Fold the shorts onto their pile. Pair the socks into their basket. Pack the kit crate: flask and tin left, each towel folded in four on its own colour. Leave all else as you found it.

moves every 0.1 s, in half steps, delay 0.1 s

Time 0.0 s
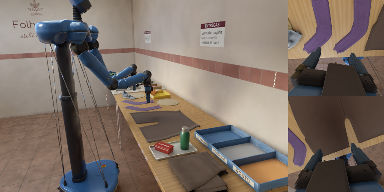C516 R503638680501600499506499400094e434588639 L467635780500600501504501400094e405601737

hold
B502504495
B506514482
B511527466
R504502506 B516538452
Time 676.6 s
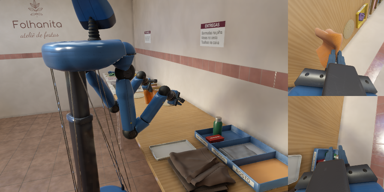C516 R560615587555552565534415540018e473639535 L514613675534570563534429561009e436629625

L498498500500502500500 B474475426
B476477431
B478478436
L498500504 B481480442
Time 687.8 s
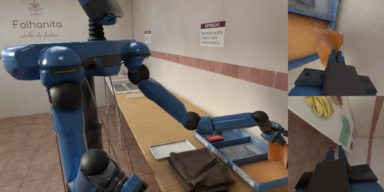C516 R508615351577552463547415478018e431639420 L676641490569570519568429518009e557608497

L512522503
L508522503
L504522502500500498500
L500522502
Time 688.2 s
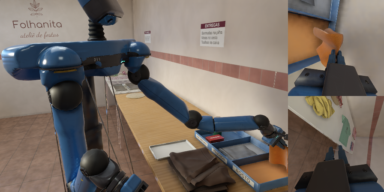C516 R508615351577552463547415478018e431639420 L678646491569569519567428518009e558606497

L496522500
L492520497
L486520495498500502500
L480520493498500504500
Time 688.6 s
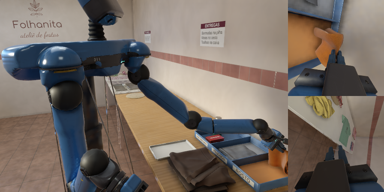C516 R508615351577552463547415478018e431639420 L677652491569570519567428518009e557608497

L475518490498500506500
L473516490
L472518492500498506500
L474518492498498506500
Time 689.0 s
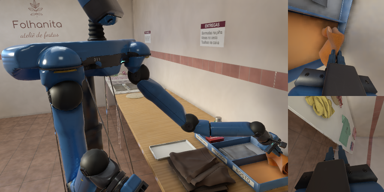C516 R508615351577552463547415478018e431639420 L672655489567572518570431518009e554611497

L472520494498500506500
L470520494498500506500
L470520492498500506500
L470518492498500506500
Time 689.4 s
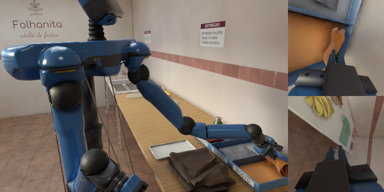C516 R508615351577552463547415478018e431639420 L665660487564575517573434520009e550615497

L468520492500500506500
L470518492500500506500
L472518492498500506500
L474516492498500506500
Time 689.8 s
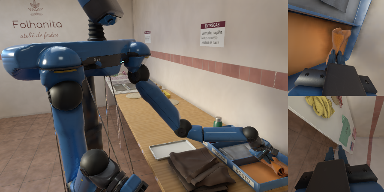C516 R508615351577552463547415478018e431639420 L659664485561578517575437520009e546618497

L474516494498500506500
L476514494497500508500
L476514492499500508500
L476514492500500506500
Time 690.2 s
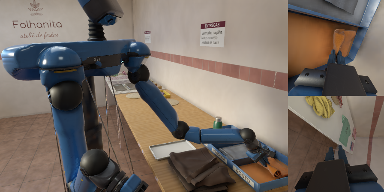C516 R508615351577552463547415478018e431639420 L653668484556581515578442521009e542621497

L476512494498498506500
L480510495498500506500
L480512495498500506500
L480512497498500506500
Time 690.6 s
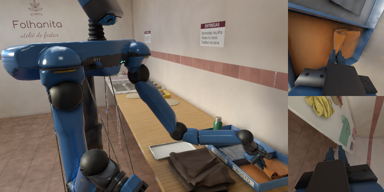C516 R508615351577552463547415478018e431639420 L648671482553583514581445522009e539623497

L482510497500500506500
L482508495500500506500
L482510495
L484510497498500504500
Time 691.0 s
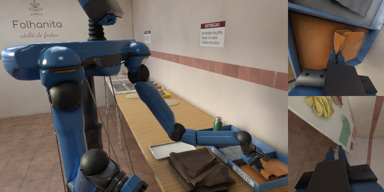C516 R508615351577552463547415478018e431639420 L645673482550585514582448522009e538624497

L488508497
L492504499
L494502500500500502500
hold
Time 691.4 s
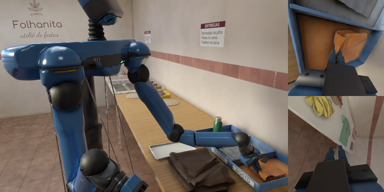C516 R508615351577552463547415478018e431639420 L643674481549586513583449522009e536625497

hold
L498498500
L494498500500500502500
L490500497500500504500
L490500495
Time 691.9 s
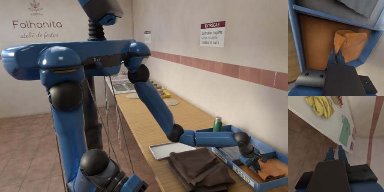C516 R508615351577552463547415478018e431639420 L642674481549586513583449522009e536625497

L488498495498500504500
L488498497498500504500
L488498499500500504500
L488498497500500504500
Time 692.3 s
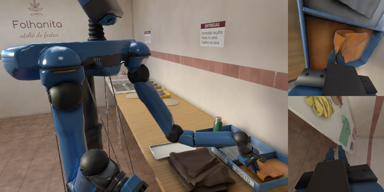C516 R508615351577552463547415478018e431639420 L639674480547588513585452523009e534626497

L492498497
L494498498
L496500498500500502500
L498500500
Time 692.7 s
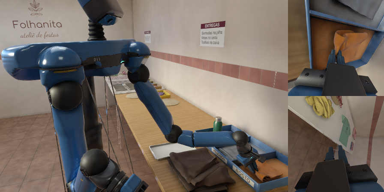C516 R508615351577552463547415478018e431639420 L638673480546588513585453523008e534626497

hold
hold
L500500500498500502514
hold
L500498500500500500510
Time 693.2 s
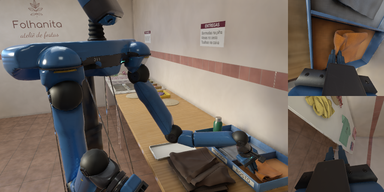C516 R508615351577552463547415478018e431639420 L637674480545589512586454523008e534626497

hold
L500498500
hold
hold
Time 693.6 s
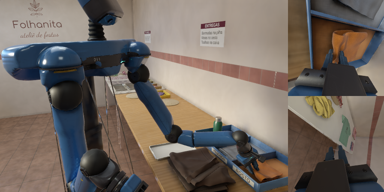C516 R508615351577552463547415478018e431639420 L637673480545589512586454523019e534626497

L500498500
L500498500500500500509
L500498500
L500496500500500500510
L498494500
L494492502
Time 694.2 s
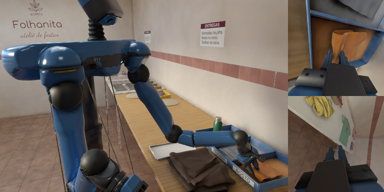C516 R508615351577552463547415478018e431639420 L638673480545589512586454523029e534626497

L492490499500500502500
L492486497
L492482496500500502500
L490480495500500502503
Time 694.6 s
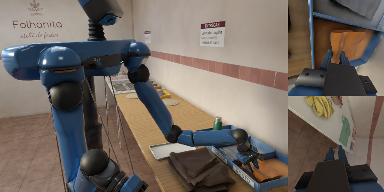C516 R508615351577552463547415478018e431639420 L636671479544589512586454523029e534627498

L488468493
L487454491500500500505
L487446489
L491444485500500500509
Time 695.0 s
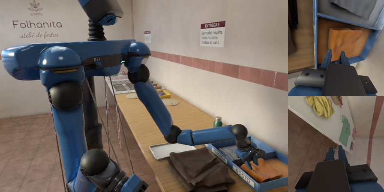C516 R508615351577552463547415478018e431639420 L633662477544589512586455523032e533627497

L495448484500502502500
L499452482502504502503
L503456480504506502500
L506458476506510502503
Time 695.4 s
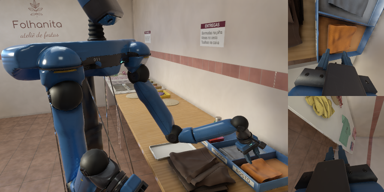C516 R508615351577552463547415478018e431639420 L632652474543589511587455521041e535625495

L508458474506514502500
L508462474506514502503
L508468476508514504500
L506474476508514504503
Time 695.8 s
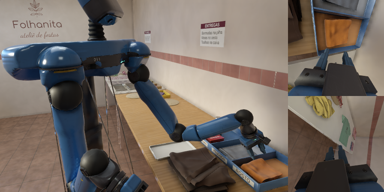C516 R508615351577552463547415478018e431639420 L634643469543590511589456511047e539622491

L503480480506514502500
L503484484504510502500
L503492492502506500500
hold
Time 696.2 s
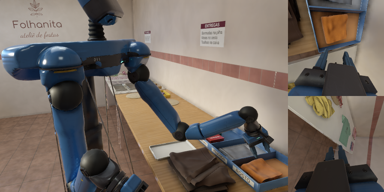C516 R508615351577552463547415478018e431639420 L635638464541590512591458500050e543618488

L500500500500500500500
hold
L500500498500500500507
L502502494
L505506488498498500513
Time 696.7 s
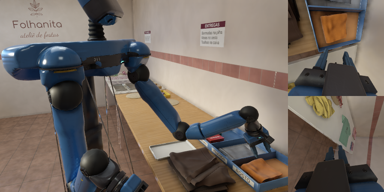C516 R508615351577552463547415478018e431639420 L635638464542590512591458499050e543618488

L509508481498496498500
L512510475498494498506
L512514471498494500500
L514516469498496498506
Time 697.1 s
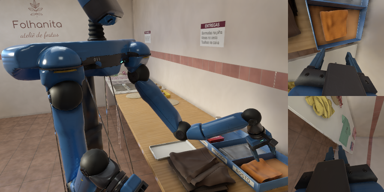C516 R508615351577552463547415478018e431639420 L637640460542590512590457502069e544617486

L516514467496494498500
L514516465496494498507
L514514467496494498500
L510516467498494498506
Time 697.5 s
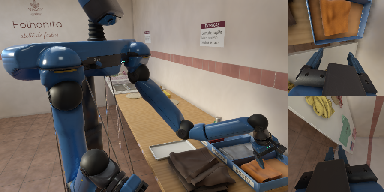C516 R508615351577552463547415478018e431639420 L640644452543590512590456507082e546613482

L510512469498496498500
L512510473498496498506
L511508481498496500500
L509506487498498500500
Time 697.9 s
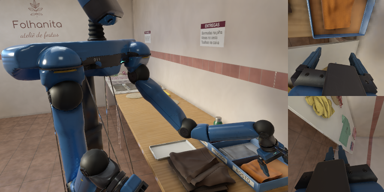C516 R508615351577552463547415478018e431639420 L643647446543589512589455511094e548609478

L506502492
hold
hold
L498500500
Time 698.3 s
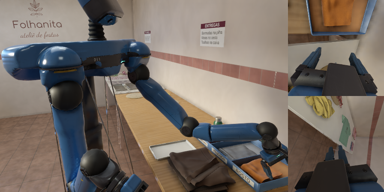C516 R508615351577552463547415478018e431639420 L645648444543589512589456513094e550607477

hold
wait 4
R500500500500500500508 L492488503500500498500
R500500500500500500517 L484478507500502496500
L475470508501504492500
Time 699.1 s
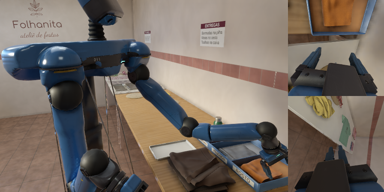C516 R508615350577552463547415478018e431639420 L644647444544589512588455513094e549608477

R498498502500500500525 L467464512503506492500
L459460515503506492500
R500500500500500500510 L455456517503506490500
R500500500 L453452519503506490500
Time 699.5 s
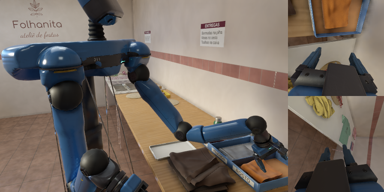C516 R508615351577552463547415478050e431639420 L635638447550586511586449508094e540618481

R500498500500500500508 L451452517503506490500
L451456517503504490500
R500500500500500500506 L453462519503504490500
L449466521503506490500
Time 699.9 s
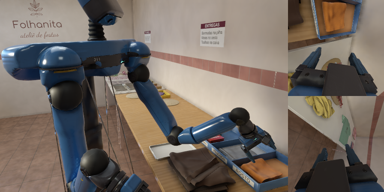C516 R508615351577552463547415478060e431639420 L626629450557582510582443504094e534622483

R500500500500500500505 L442468522503506490500
L438468526501506490500
R498498500500500500506 L432466528501506492500
L426466527501508492500
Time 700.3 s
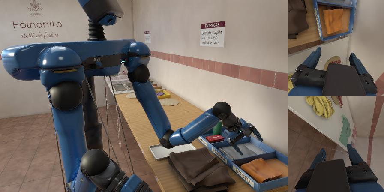C516 R508615350577552463548415478071e431639420 L613621455563577508577436499094e525628487

R500500502500500500506 L424470527501508490500
L426474527501506490500
R500500500500500500505 L430476528501506492500
L434476530503506492500
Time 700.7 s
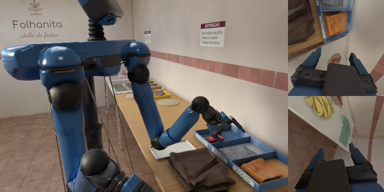C516 R508615351577552463548415478083e431639420 L596614461569572504572431495094e514633493

R500498500500500500506 L442478528502504494500
L452484523500504494500
L465490518
L481494511500502498500
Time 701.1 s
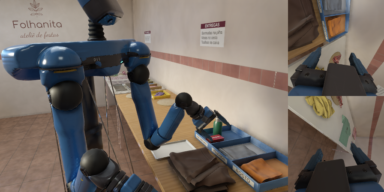C516 R508615351577552463548415478094e431639420 L583610467573568501568427492094e505636498

hold
L500500500
hold
hold
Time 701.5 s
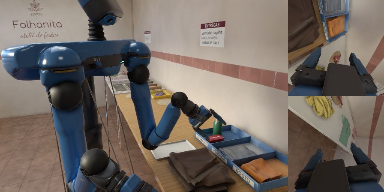C516 R508615351577552463548415478094e431639420 L581609468574567500567426491094e504637499

hold
hold
L500500500
hold
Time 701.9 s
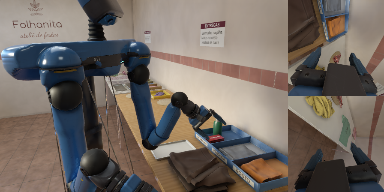C516 R508615351577552463548415478094e431639420 L581609468574567500567426491094e504637499

hold
hold
hold
hold
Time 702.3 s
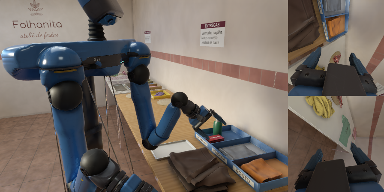C516 R508615351577552463548415478094e431639420 L581609468574567500567426491094e504637499

done
